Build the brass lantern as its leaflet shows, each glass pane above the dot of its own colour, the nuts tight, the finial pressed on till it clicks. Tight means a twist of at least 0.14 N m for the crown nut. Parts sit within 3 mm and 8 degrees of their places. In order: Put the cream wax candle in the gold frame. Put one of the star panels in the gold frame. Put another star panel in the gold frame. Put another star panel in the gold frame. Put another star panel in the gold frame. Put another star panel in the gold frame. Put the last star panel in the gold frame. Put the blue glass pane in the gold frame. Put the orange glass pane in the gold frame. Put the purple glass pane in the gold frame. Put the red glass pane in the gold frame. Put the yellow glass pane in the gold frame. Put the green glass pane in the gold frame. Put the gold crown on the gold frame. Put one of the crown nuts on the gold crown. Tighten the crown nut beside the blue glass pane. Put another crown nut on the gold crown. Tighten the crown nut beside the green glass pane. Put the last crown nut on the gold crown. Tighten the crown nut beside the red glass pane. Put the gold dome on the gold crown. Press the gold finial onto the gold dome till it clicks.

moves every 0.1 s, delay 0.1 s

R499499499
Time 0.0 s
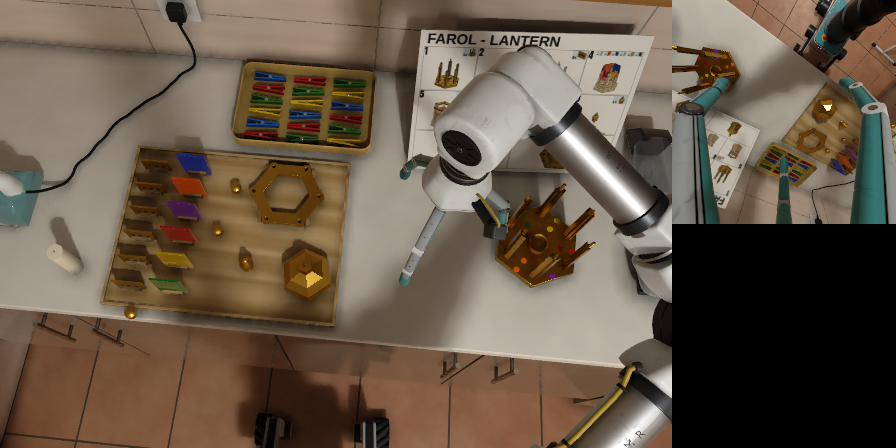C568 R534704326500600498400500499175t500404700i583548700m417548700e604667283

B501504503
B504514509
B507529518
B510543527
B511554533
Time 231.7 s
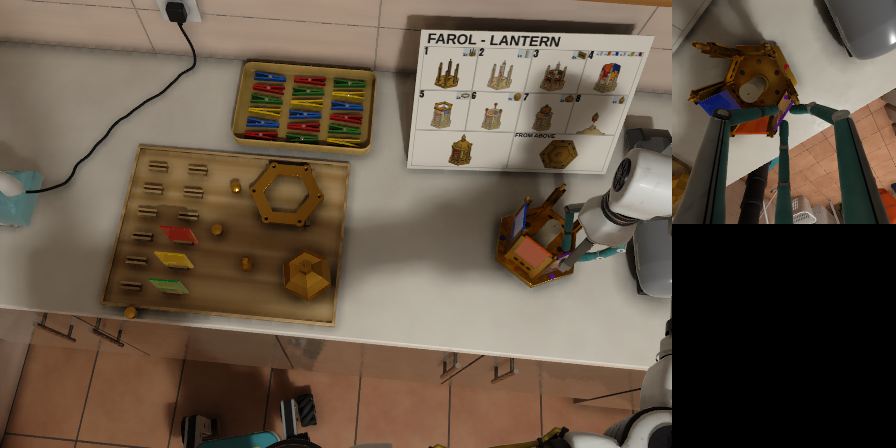C568 R607751334502600498536497407019t500484699i514508700m486508699e582670249

R499489499
R499481498i501500500m499501500
R499473498
R498466498
R498464499
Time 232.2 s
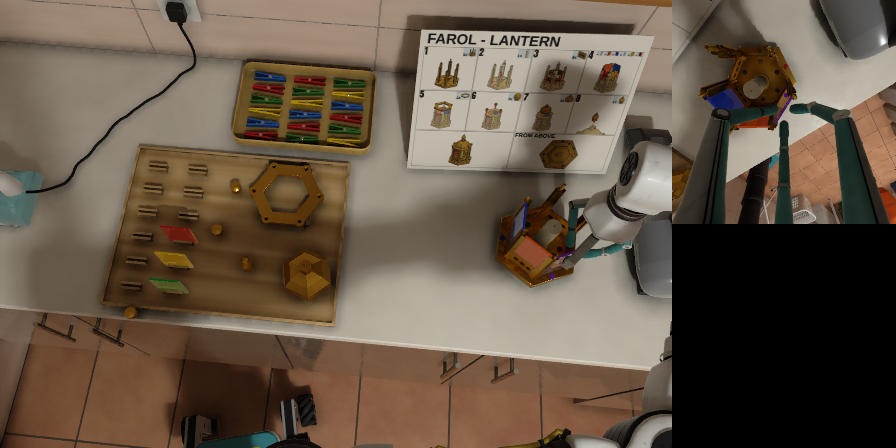C568 R607744334502600498536498407021t500484699i515508700m485509699e583669248

R498467499
R498474499
R498483499
R498490499
hold
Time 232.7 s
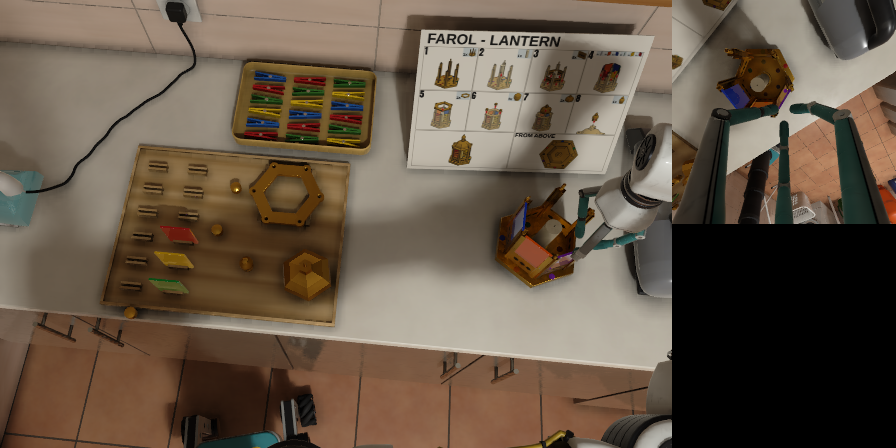C568 R607734334502600498536498407021t500484699i515508700m485509699e582669248

hold
hold
R492498499500501500500t500499500
R484498500
R471497501501502500500
R460496503501502500500t500499500i501501500m499500500
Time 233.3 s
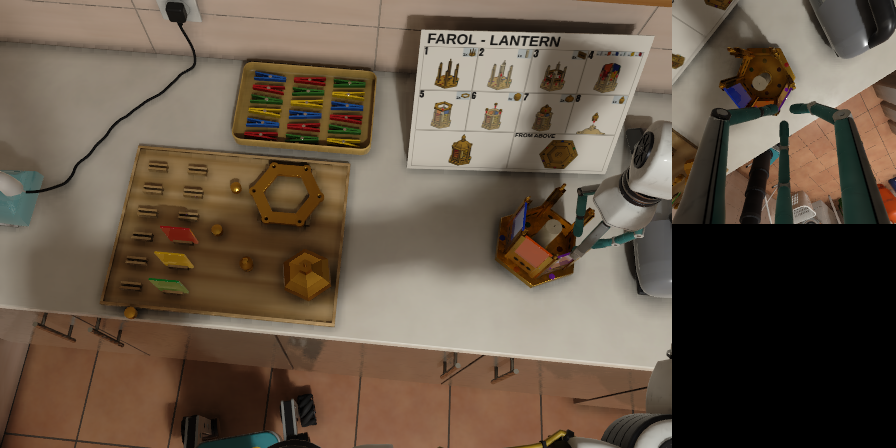C568 R604734334502600498535497406021t500483699i515508700m485509699e583669248

R448494504501503500500e501503500
R439493505501504501500t500498500i502501500m498501500e500504503
R433493506501504501500e500504505
R431494505501505501500e499503509
R430495506501505501500
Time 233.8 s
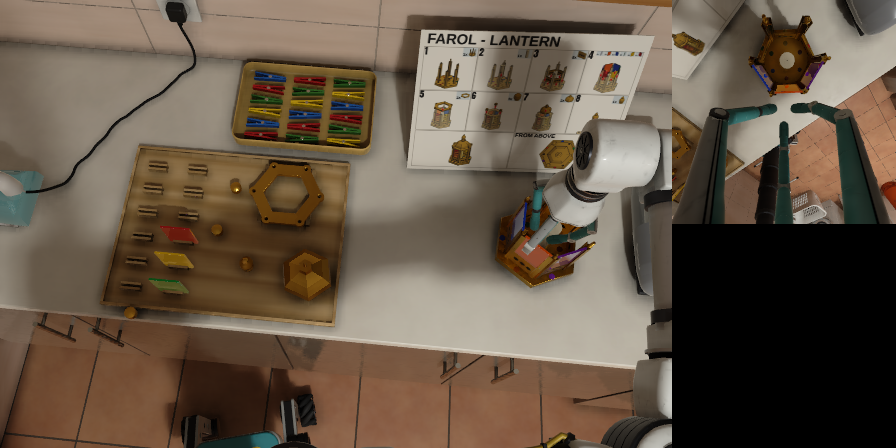C568 R585732335502600500531499405025t500481699i516509700m483509699e583669248

R430498506501505501500t500499500i501501500
R430500506500504501500
R429502505500504500500
R429503505500504500500
R429504505500505500500m499501500
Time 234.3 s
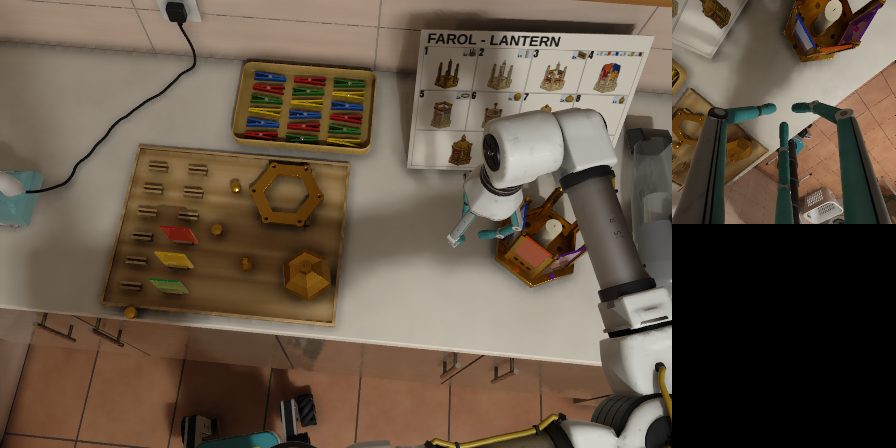C568 R552732338502600501524500403027t500480699i518510700m483510699e581671258

R430504505500505501500
R430504506500505501500
R429504507500504501500
R428504507500504501500t500499500i501501500m499500500
R428504507500504500500e479508549
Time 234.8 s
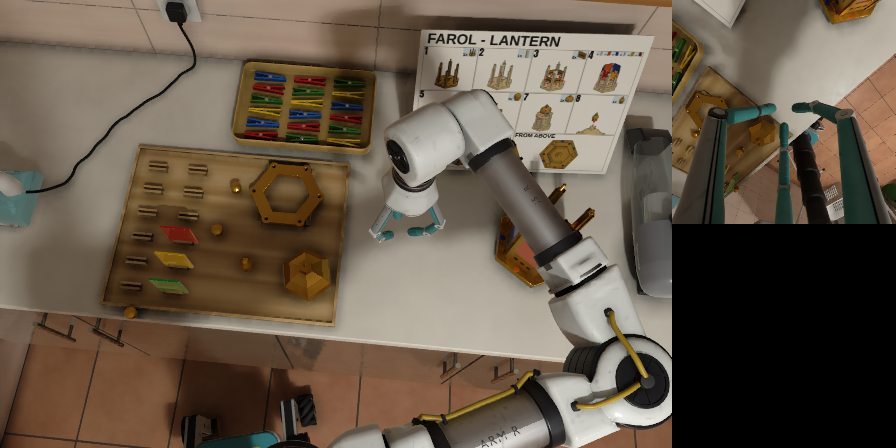C568 R523734340502600500517500401028t500480699i518510700m482511699e575675277

R429503507500505500500i501500500e476506549
R429503506500504500500
R429504506500504501500t500499500i501500500m499501500
R429504506500504501500
R429504506500505500500t500499500i501501500
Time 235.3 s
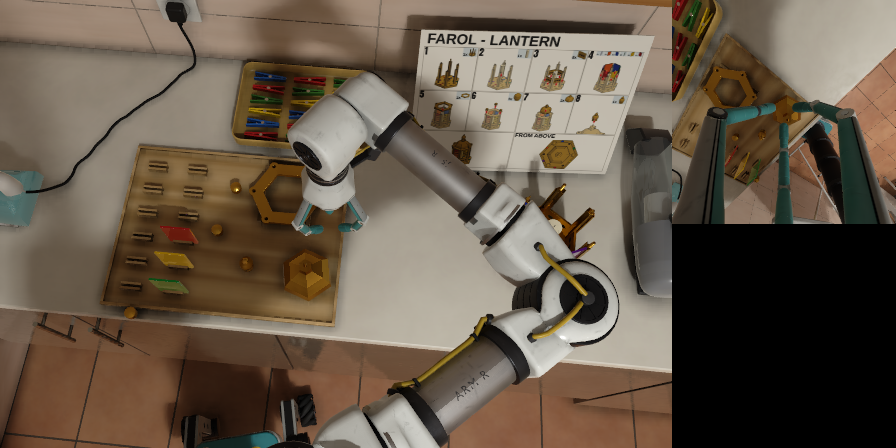C568 R496736342502600500512500401030t500479699i519511700m481511699e564678295

R429504506500505500500
R429504506500505500500t500499500m499500500
R430504506501504501500e452504540
R430503506501504501500
R430504506501504501500
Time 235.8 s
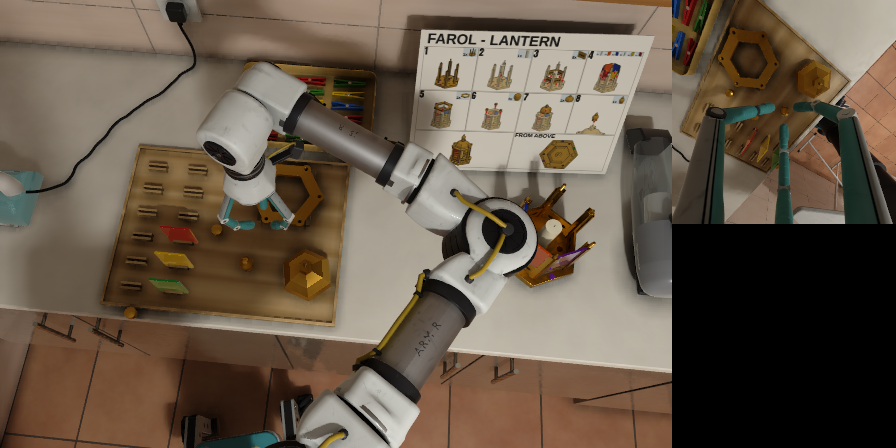C568 R464739344502600500504500400033t500477699i520512700m480511699e540681318

R431506506500505500500
R432506506500505500500
R434506505501504500500
R441507504501504501500
R450509502
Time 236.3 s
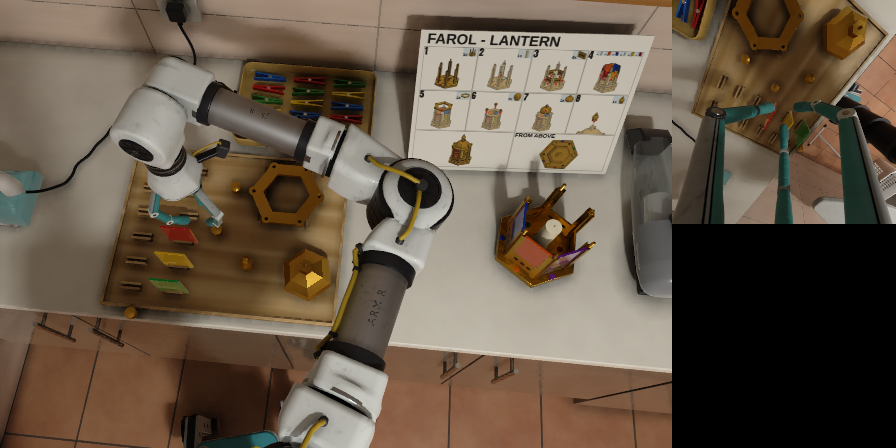C568 R435741347502600499498499400033t500477699i520512700m480511699e515683330

R466512501
R481513500501501500500
R492509499
hold
hold
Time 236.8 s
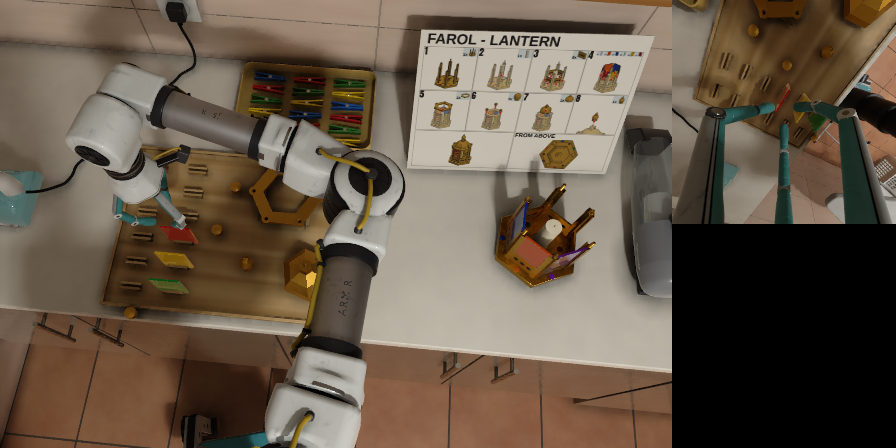C568 R424746347502600500496500400033t500477699i520512700m480511699e507685331

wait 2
R499499499
R499502499
R499506499
R499512498m501500500
R499519498
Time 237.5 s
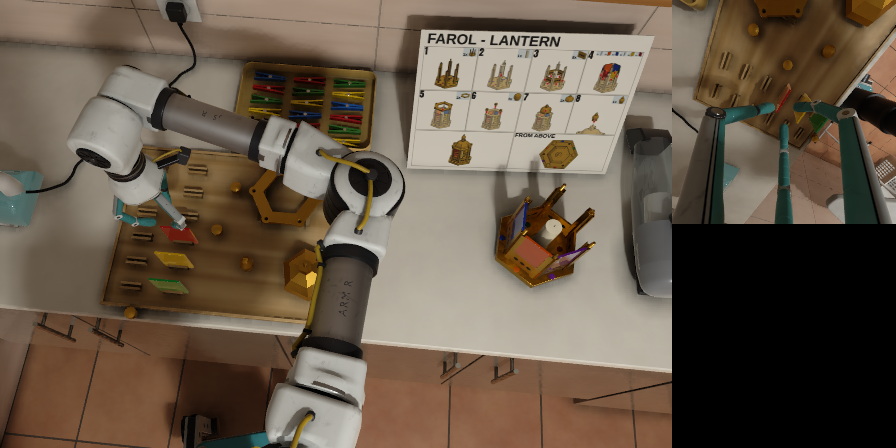C568 R424748347502600500495500400033t500477699i520512700m480511699e507686331

R499524498t500502500i496498499m503499500
R499526498t500507498i490494497m508495497
R499525498t500501500i498499500m501499500
R499524498t500499501i502501501
R499521498t500498502m497502502
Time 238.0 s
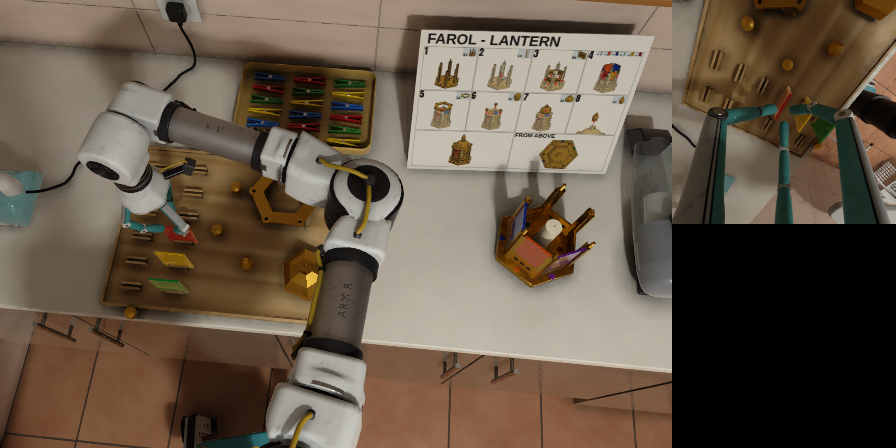C568 R424757347502600500495500400021t500481698i513508698m485508698e507690331

R499517499
R499511499t500501500
hold
hold
hold
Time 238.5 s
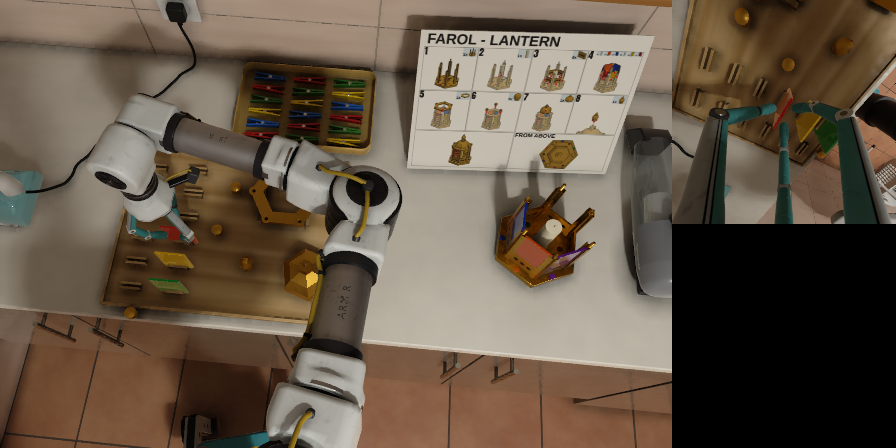C568 R424764347502600500495500400028t500480700i517510700m482510700e507694330

Rt500506500i496497500m505497500
hold
Rt500506500i495497500m505497500
Rt500506500i495498500m505497500
Rt500506500i495498500m505497500
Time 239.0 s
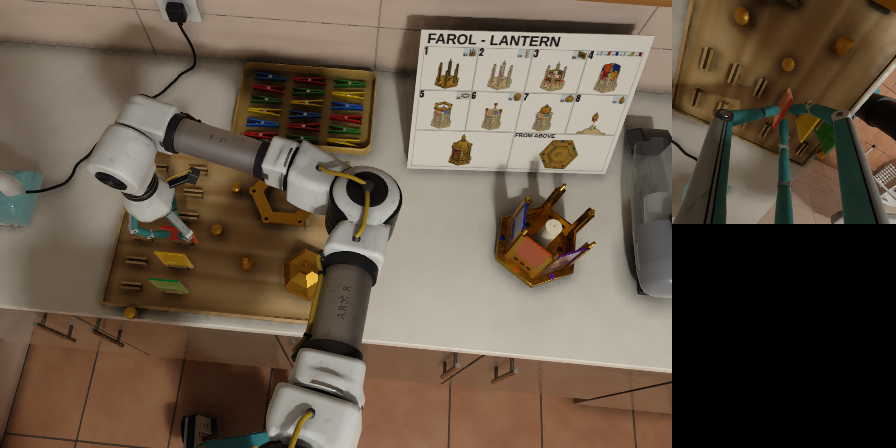C568 R424764347502600500495500400013t500488700i512507700m488507700e507694330

Rt500506500i495497500m505497500
Rt500506500i496497500m505497500
Rt500501500i495497500m500499500
Rt500500499i495496499
Rt500504499i498498499m503498499
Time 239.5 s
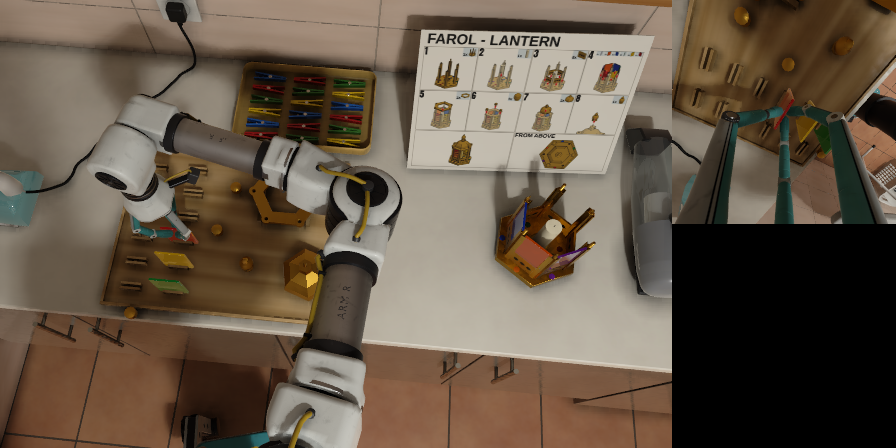C568 R424764347502600500495500400006t500491701i507505700m492505700e507694330

Rt500511497i495496497m510494496
Rt500516494i489492494m516491493
Rt500517493i483488492m518487492
Ri483488492m517488492
hold
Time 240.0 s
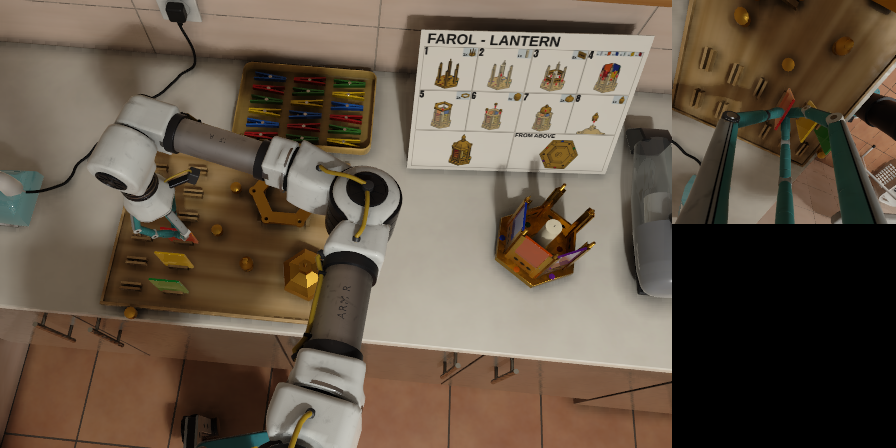C568 R424764347502600500495500400001t500494700i505505699m496505699e507694330

Rm516488492
R499498499
R499493499
R499487499
R499481499
R499476499
R499469499
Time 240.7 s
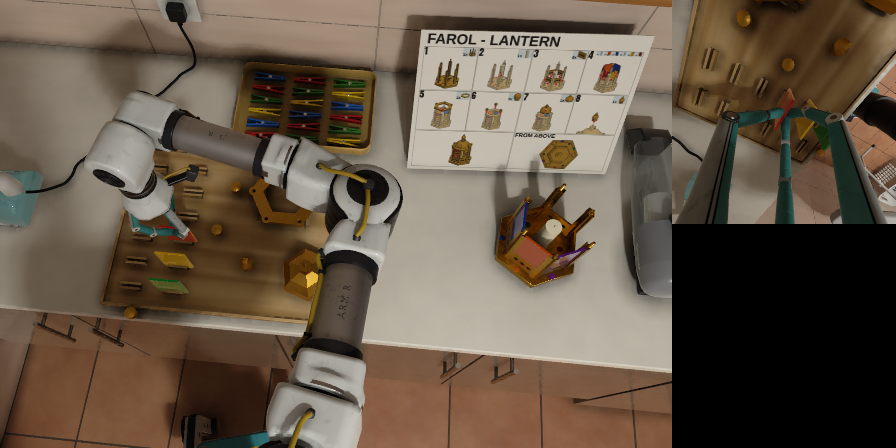C568 R424761347502600500495500400001t500494700i505505699m496505699e507692330

R500461499
R500450499
R504443498500501500500
R520450497499505500500
R539462497499510500500
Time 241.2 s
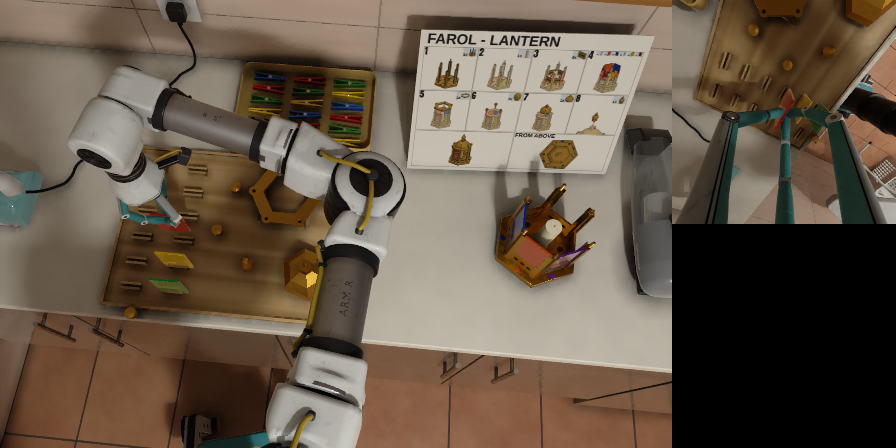C568 R424744347502600500495500400001t500494700i505505699m496505699e507685331

R557476497499515500500
R566484497500517500500
R569489496500518499500
R569491496500518499500
R568491496500518499500e557493466
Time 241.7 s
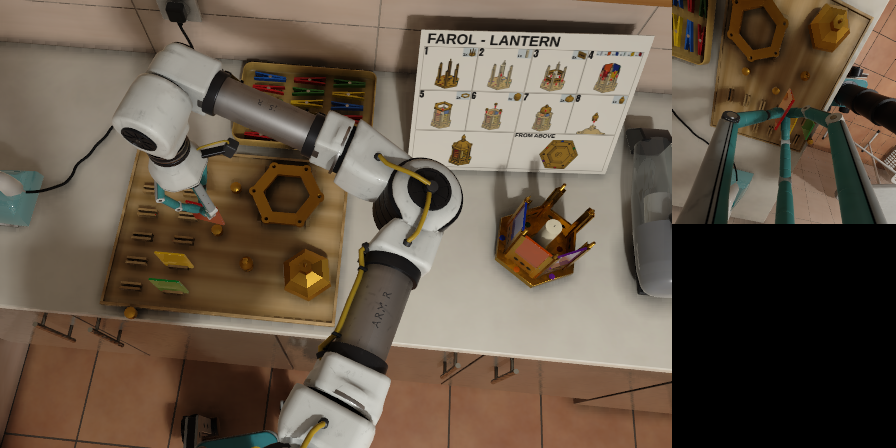C568 R449733346501600500474500404001t500494700i505505699m496505699e532680323

R568491496500517499500
R568490496500517500500
R568490496499517500500
R569489496499518500500
R569490496499518499500i484487492m515487492
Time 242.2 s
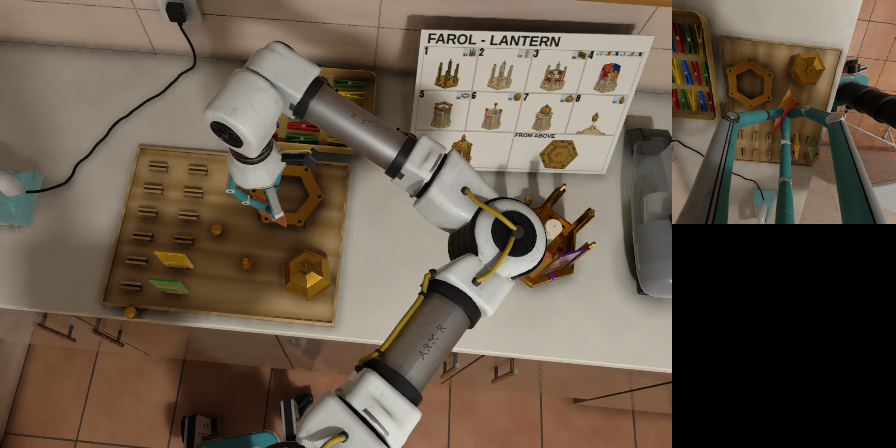C568 R474730345501600500452500412001t500494700i505505699m496505699e550678310

R569490496500518499500
R568490496500518499500
R569490497500518499500
R569490497500518499500
R569490497500517499500
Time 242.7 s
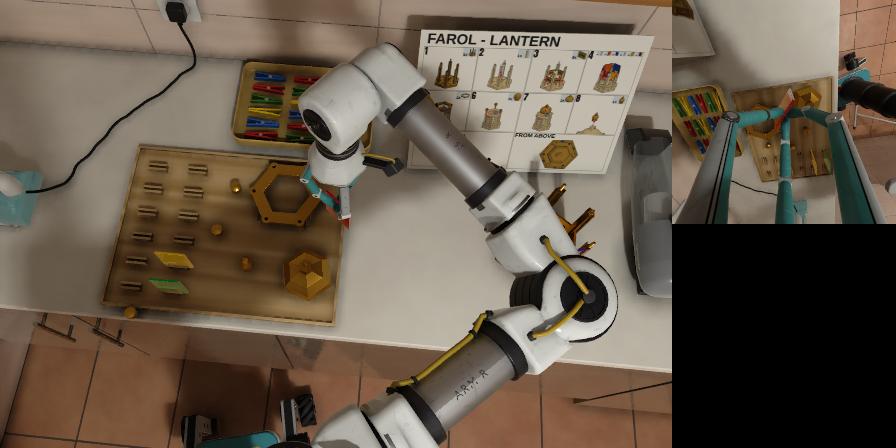C568 R505726345501600499429500429000t500494700i505505699m496505699e569675288

R568490496500517499500
R568490496500518499500
R568490497500518499500
R568490497500518499500
R568490497500518500500
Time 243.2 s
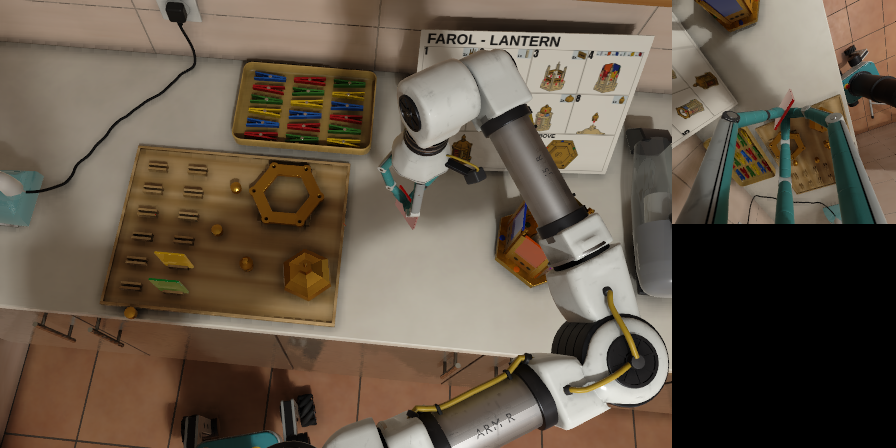C568 R534722345501600498414500450000t500494700i505505699m496505699e577672272

R568489496500517500500
R569489496501517499500
R569491496500517499500
R569493496500518499500
R569496496499518499500
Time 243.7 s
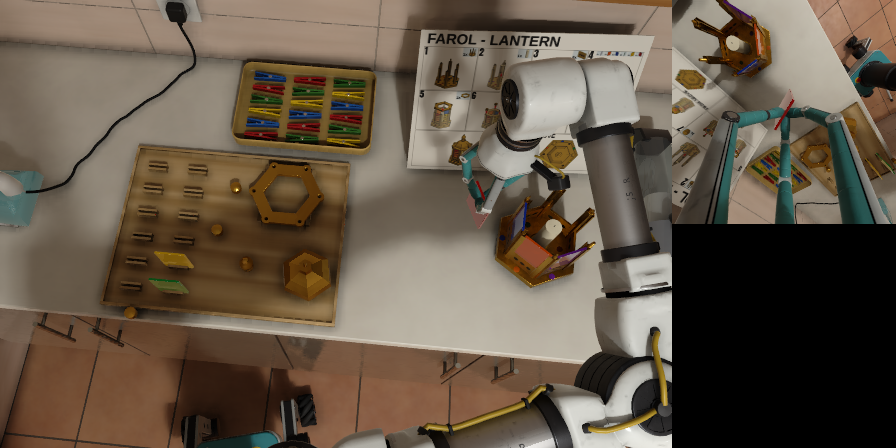C568 R562719345500600498404499473000t500494700i505505699m496505699e580670263

R569498496498518499500
R569499496498518499500
R568500496498518500500
R566499497498517499500
R562499496497516499500
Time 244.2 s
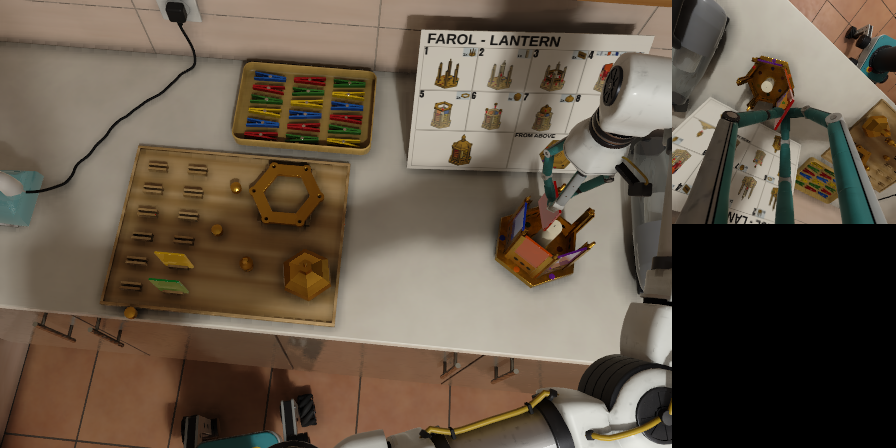C568 R590719345498600495400498499000t500494700i504505699m496505699e579670265

R552502497498514499500
R540507498498511499500
R524514498499507498500
R511520498
R503522498
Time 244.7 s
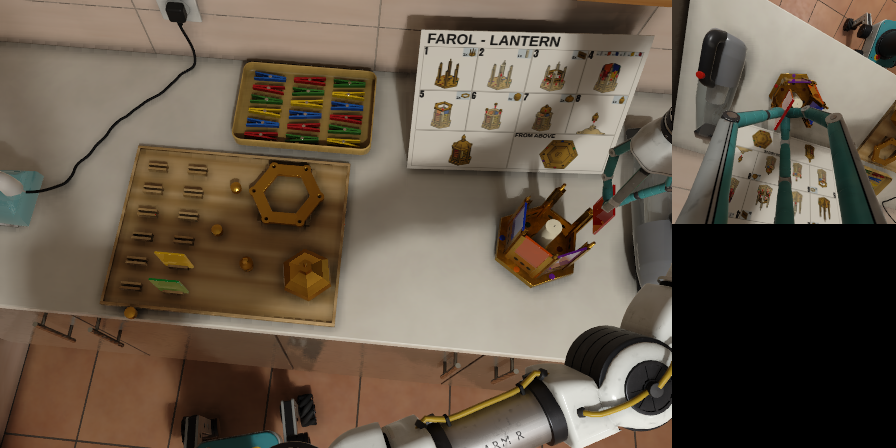C568 R609722345497600492401499516000t500494700i504505699m496505699e577671271

R500518498
R499511498
R498505498
hold
hold
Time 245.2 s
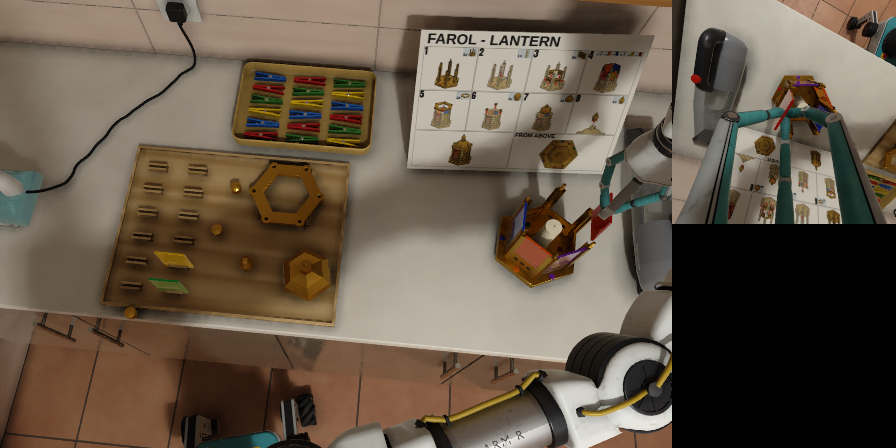C568 R610729345499600492401500516000t500494700i504505699m496505699e578672270

hold
hold
Ri485487492m515486492
hold
hold
R498498498
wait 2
R499498498499500501500
R500499499498501501500
R500499500498501501500
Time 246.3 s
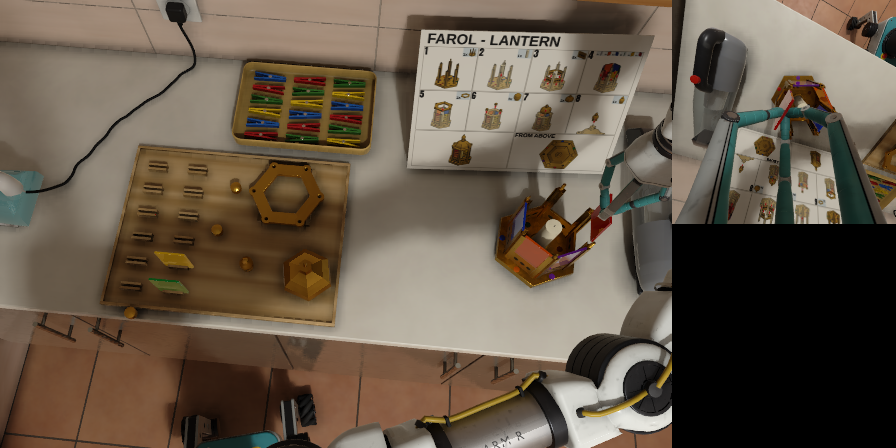C568 R610728345498600492401499517000t500493700i505505699m496505699e577672271

R499500500
R498501498
R498501497
R499502497
hold
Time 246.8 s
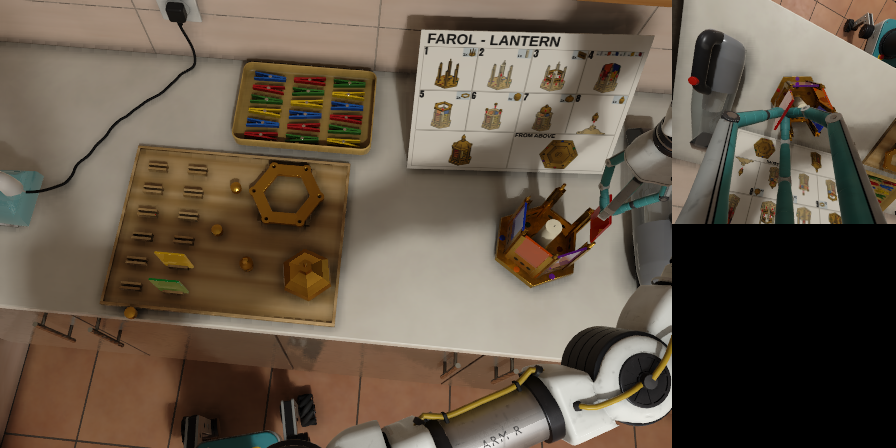C568 R610729345497599490402499517000t500493700i505505699m496505699e577672272

R499501499
R498500499
R498500499
hold
R498499499
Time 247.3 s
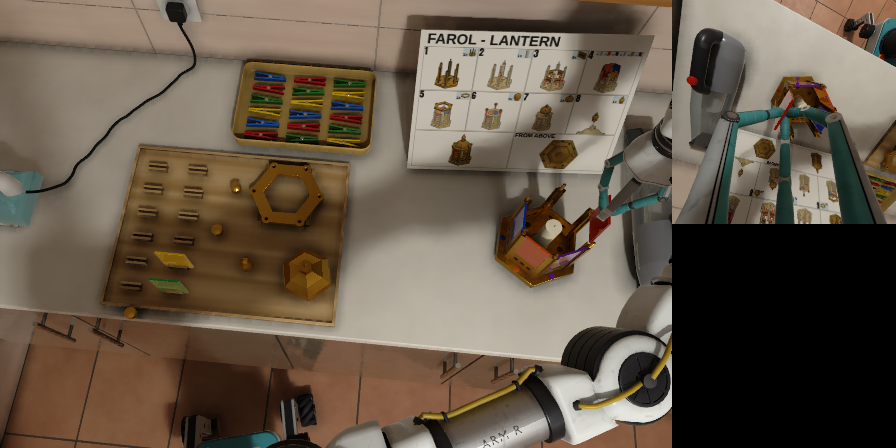C568 R610730345497600490402499517000t500493700i505505699m496505699e577673272

R498499499
R498500499
R499501498
R499503497502500499500
R498504495503500499500
R498504494504500499500
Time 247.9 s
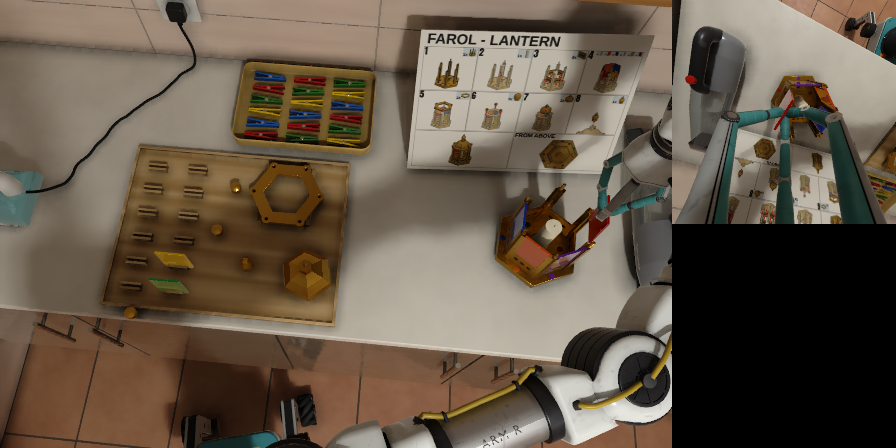C568 R610732345498600492402500517000t500493700i505505699m496505699e578673270

R497504494505500499500
R497505495
R497505496503500500500
R498504497
R498503498
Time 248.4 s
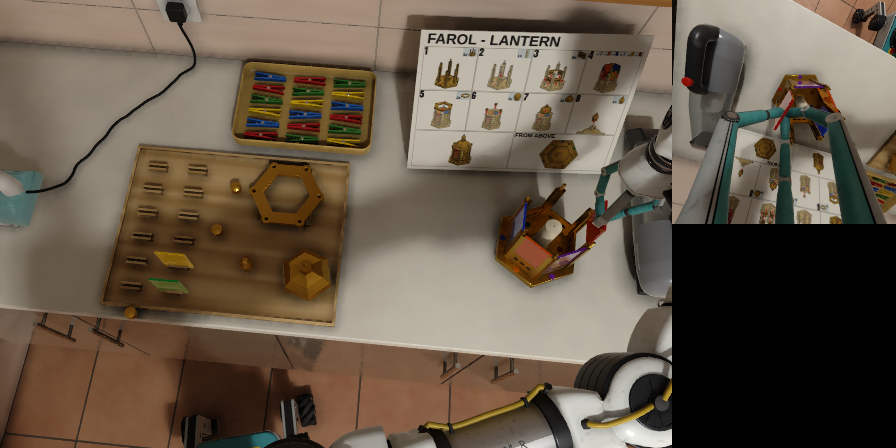C568 R610735344499600496402499517000t500493700i505505699m496505699e579672265

hold
hold
hold
R499500498501500500500
R499502497
R499505497
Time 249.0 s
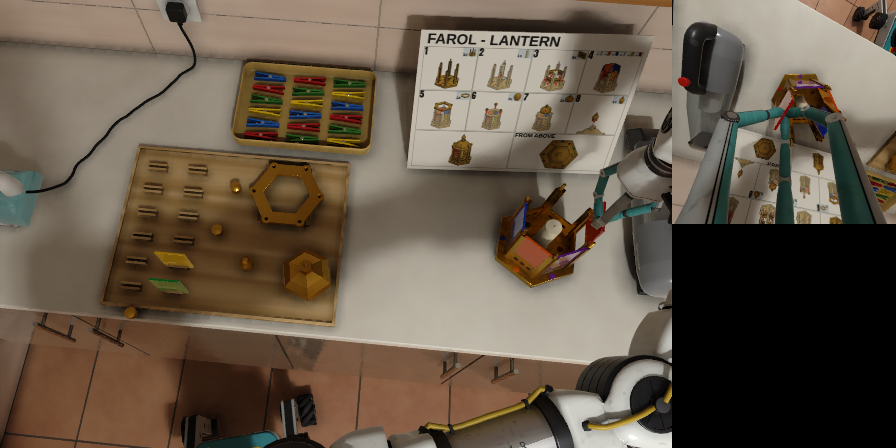C568 R610736344499600497401499517000t500493700i505505699m496505699e580672264

R499506497501500500500
R499508499
R498509499
R498511499
R498511499
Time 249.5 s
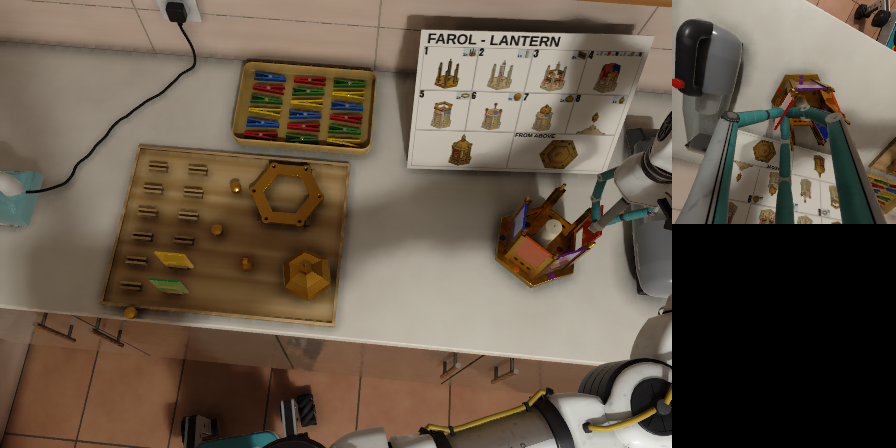C568 R610740344498600498401499517000t500493700i505505699m496505699e580672263

R498512499
R499513498
R499515498
R499514498t500515494i486486492m515486491
R498512499
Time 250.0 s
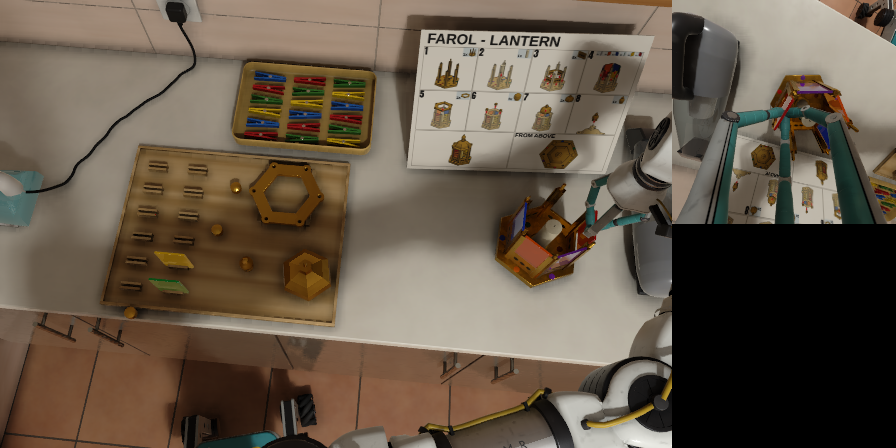C568 R610746344498600498401499517000t500493700i505504699m496504699e580673263

R498509498
R498507498
R499506498
R499505498
R499504499i486488492m514487492
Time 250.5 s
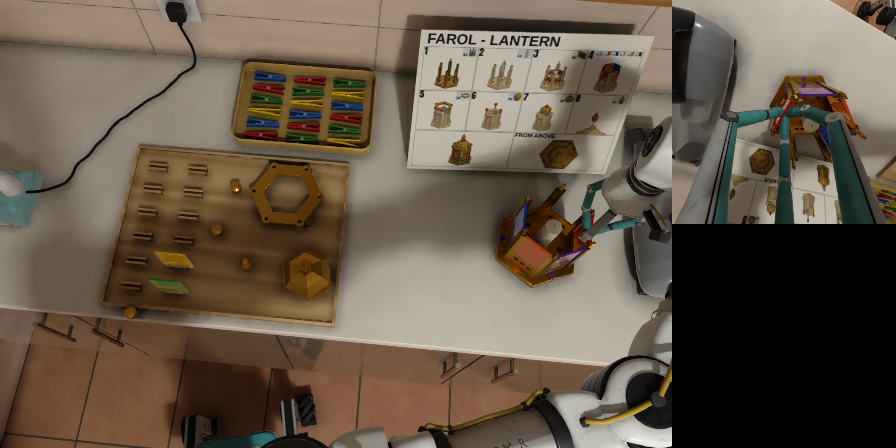C568 R610750344498600498401499517000t500493700i505504699m496504699e580673263

R498502498
R498501498
hold
hold
Rt500512496i490491495m511490495
Rt500504499i496497499m504497499
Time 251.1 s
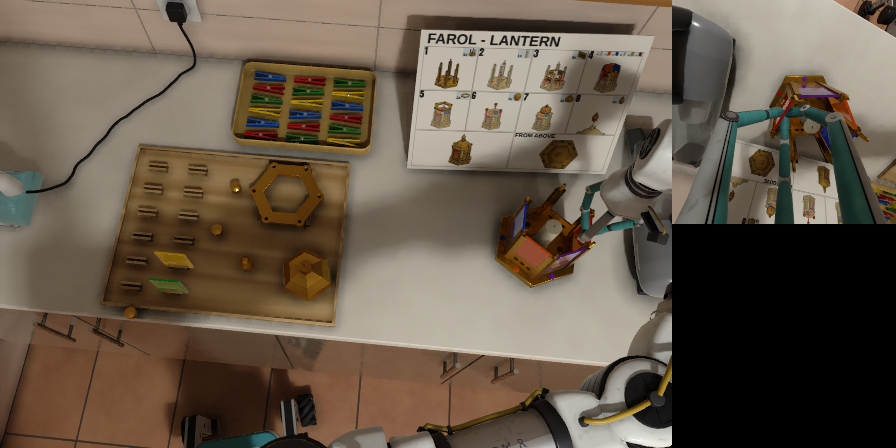C568 R610751344499600498401499517000t500492700i505504699m496504699e580673263

R499500499t500499500i501500500m499500500
Rt500499500i501500500m499500500
Rt500498500i502501500m498501500
Rt500498500i502501500
Rt500497499i503501499m497501499
Rm497501499
Rt500499500
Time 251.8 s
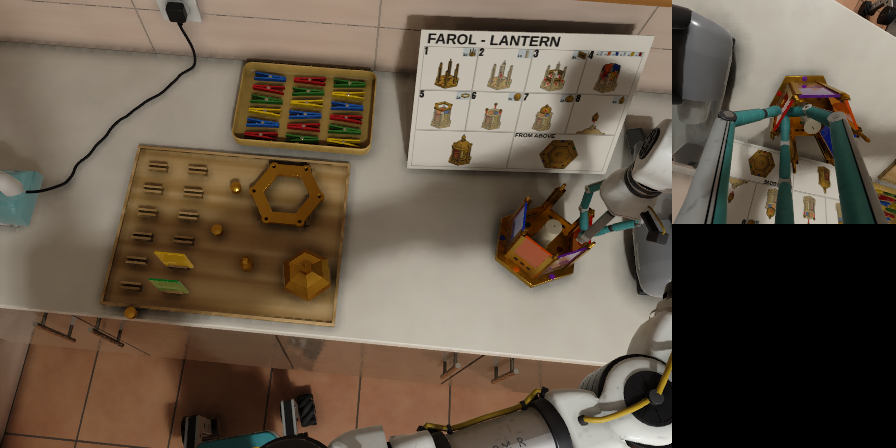C568 R610752344498600498401499517007t500488700i508506699m493506699e580673263

Rm499500500
Rt500496501i504502501m496502501
Rt500496500m495502501
Ri504502501
R498497498
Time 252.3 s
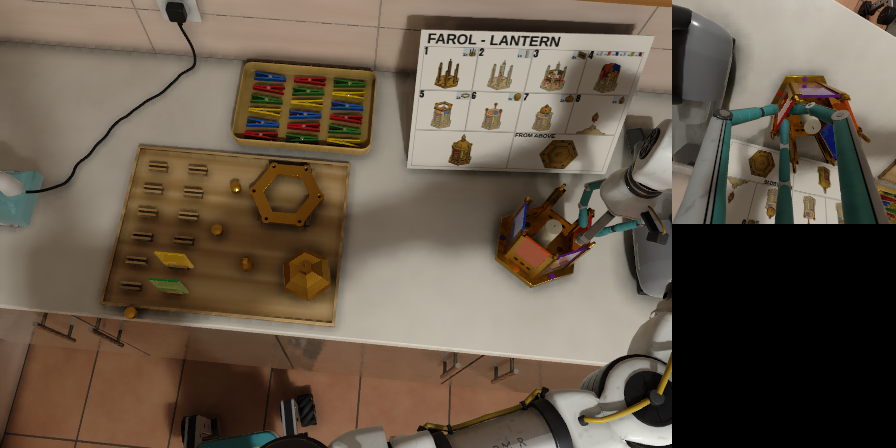C568 R610752344498600498401499517019t500483700i513508699m487508699e580673263

hold
Ri501500500
R499497499
R499492499
R499486499m499500500
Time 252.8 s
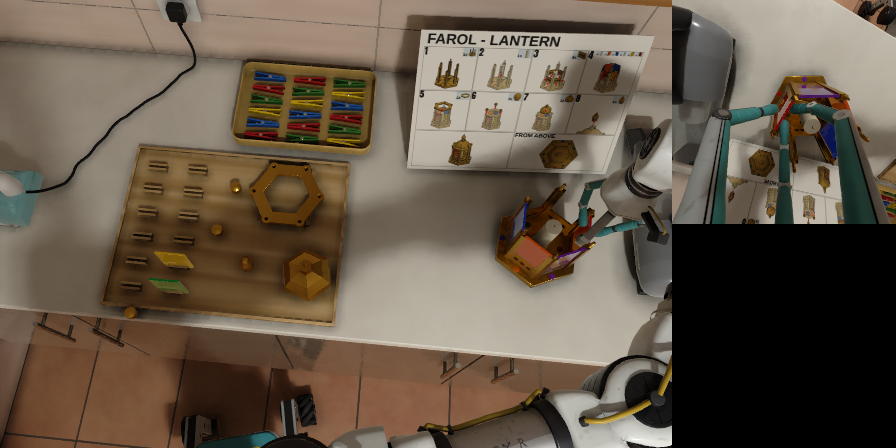C568 R610751344498600498401499517020t500483700i514508699m487508699e580673263

R498477499
R498470498
R498465498
R499465498
R499471498
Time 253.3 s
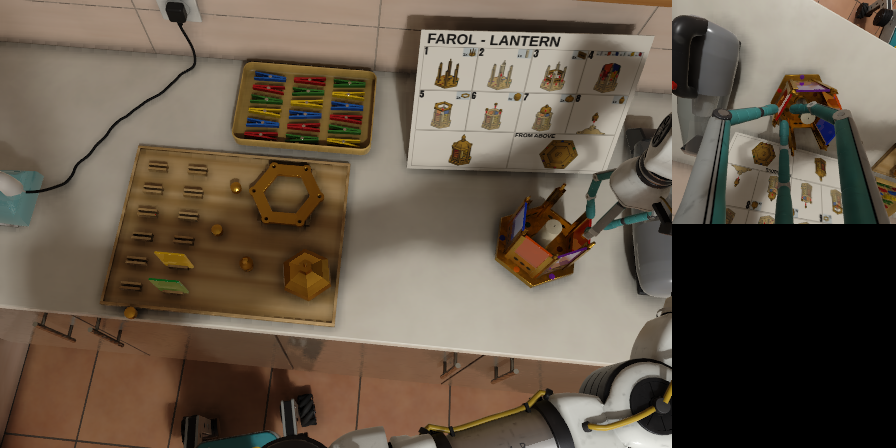C568 R610740344498600498401499517020t500483700i514508699m486509699e580672263

R499478499
R499487499
hold
hold
hold
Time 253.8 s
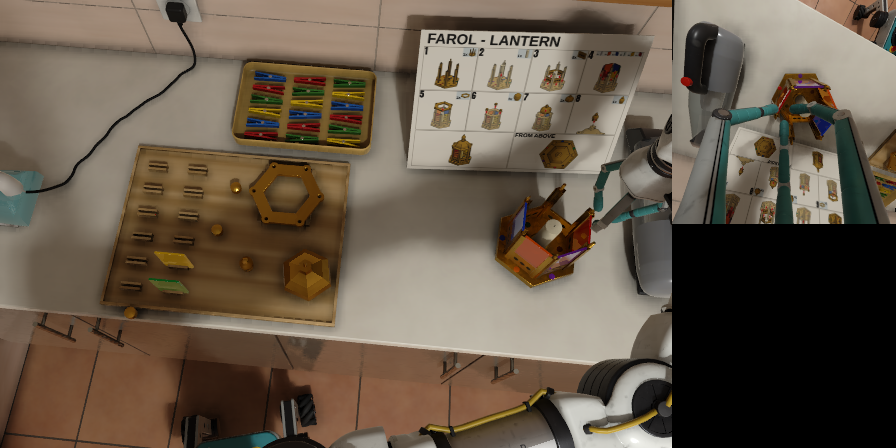C568 R610734344498600498401499517020t500483700i514508699m486509699e580672263

R491498498500498500500t500499500i501500500m499500500e499508503
R483497498500496500500
R471496498500493500500
R461494498500491499500t500499500i501501500m499501500
R448494497501488499500
R439494496501485500500t500499500i501501500m499501500
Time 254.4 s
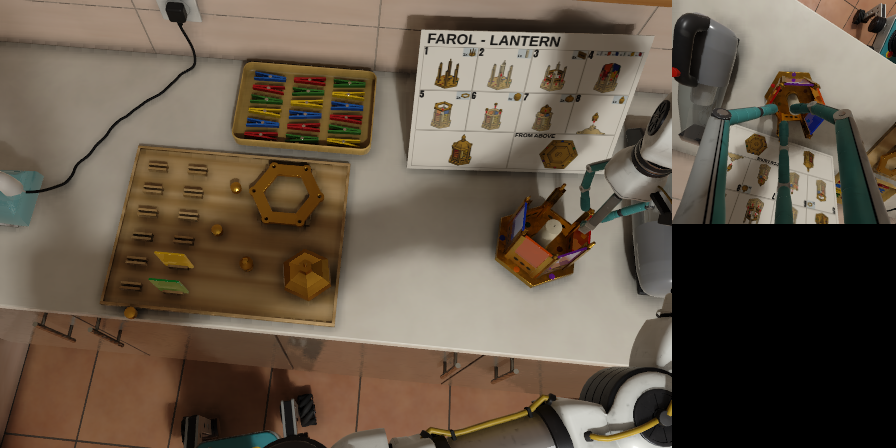C568 R601733343499600498400500509023t500482700i515509699m484509699e581672259

R432494496500483500500
R429494496500483501500t500499500i501501500m499500500
R429496497500483500500
R429497497500483501500i501500500
R429499497500482501500
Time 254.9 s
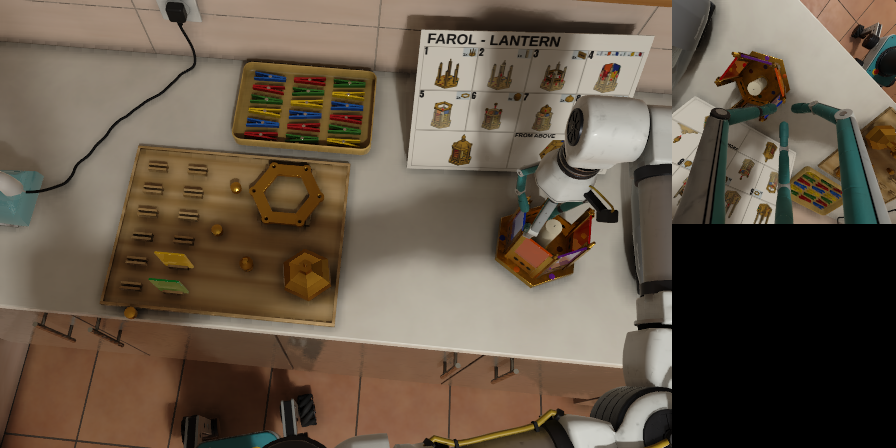C568 R577732341501600499401501488026t500481700i517510700m483509699e581670256

R429501497500482501500t500499500i501500500m499501500
R429503497500482501500
R429504497500482501500
R429503496499483501500
R429503496499483500500t500499500
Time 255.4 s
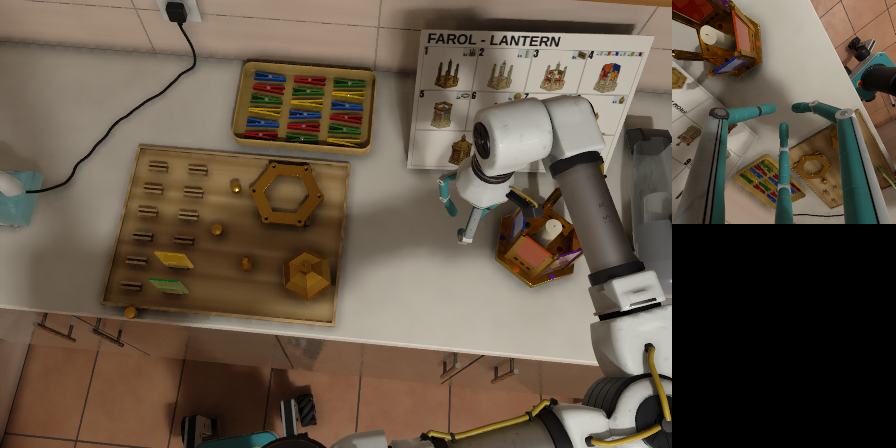C568 R546733339501600499408501460028t500480700i518510700m482510699e580673263

R429503496500483500500
R430503497500482501500e490512533
R430503497500482501500
R430503497500482501500i501501500m499501500
R429503497500483500500
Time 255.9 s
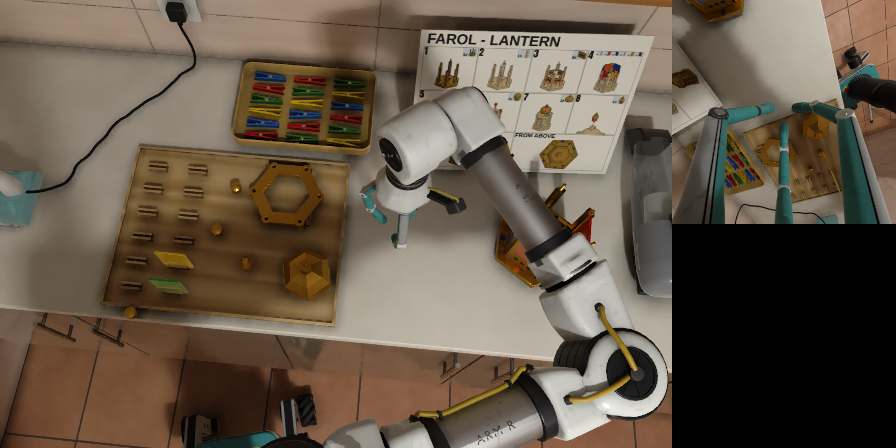C568 R518735338501600499421500438029t500479700i518510700m482510699e574679278

R429503497500483500500
R429503497500482500500
R430503497500482501500t500499500i501500500m499500500e468513546
R430504496500482500500
R430504496500483500500t500499500i501501500
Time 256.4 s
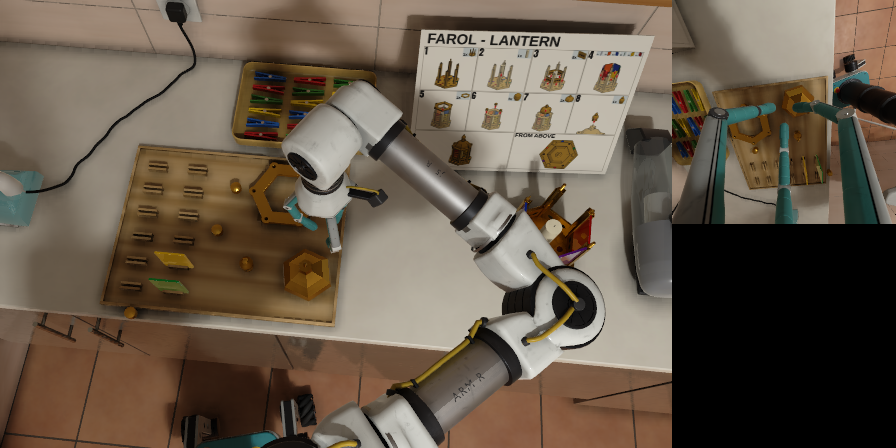C568 R489737336502600499440500420031t500478700i519511700m481511700e560686299

R430504496500483500500
R430504497500483501500e456501542
R430504497500482501500e454497540
R430503497500482501500t500499500m499501500e451495537
R430504496500482500500e449492535
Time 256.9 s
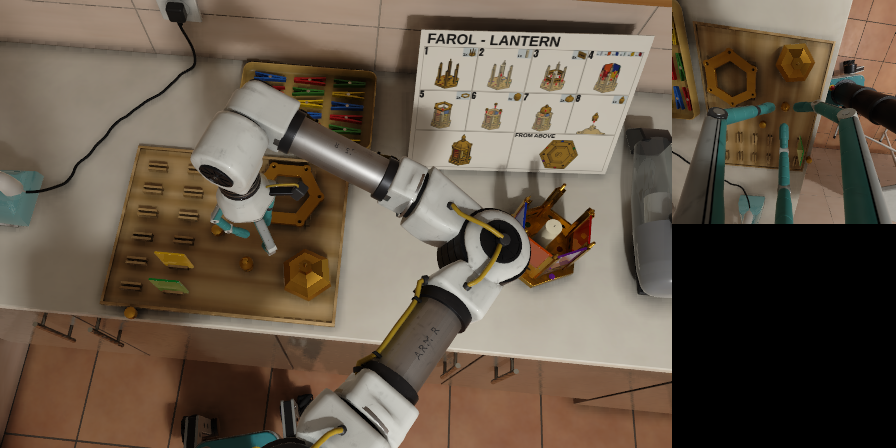C568 R464739336502600499459500409032t500478700i520512700m481511700e544688314

R430505497500483500500e447492532
R431506496500483500500e445495529
R433507496500484501500
R440507497501485501500
R451509497501488501500
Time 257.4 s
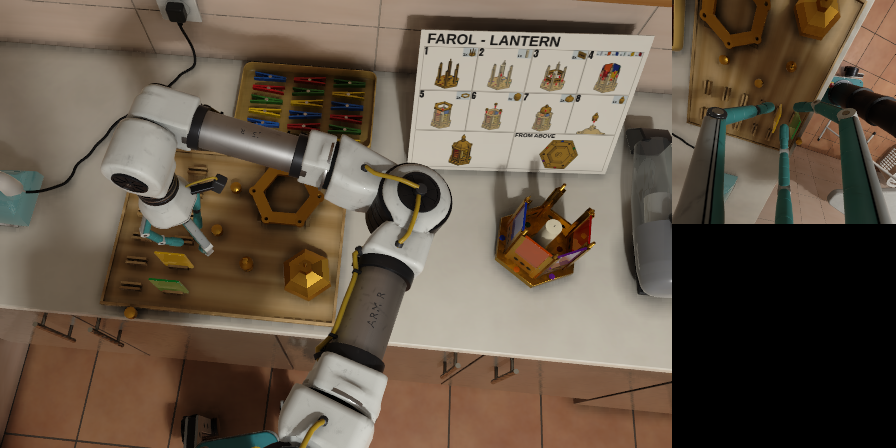C568 R436741335502600499483499401034t500477700i520512700m480512700e519686328

R467511497501492501500
R482513497500495501500
R492510498
hold
hold
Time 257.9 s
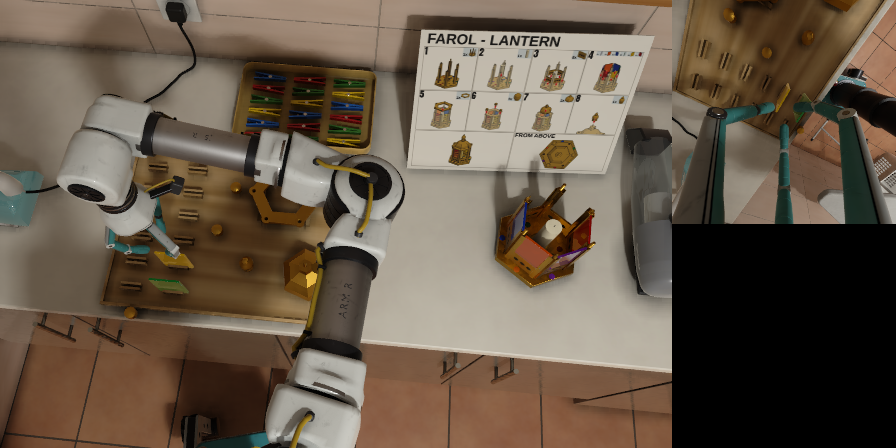C568 R423746334502600499495499400034t500477700i520512700m480512700e507688331

hold
hold
hold
R500499499
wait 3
R500504499
